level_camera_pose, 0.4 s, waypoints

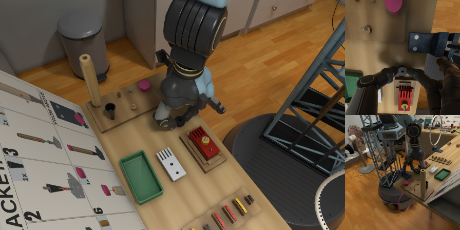R 56 549 360, 0 100 0, 84 0 54, 20, tips 0 -23 175, 30 94 176, 0 20 178, -30 108 170. Camera 578, 6 83 56, 100 -7 0
R514637340500600500584500554020t500500500i500500500m500500500r500500500

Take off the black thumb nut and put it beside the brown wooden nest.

R514638340500600500584500555005t500505499m500493498r500501500
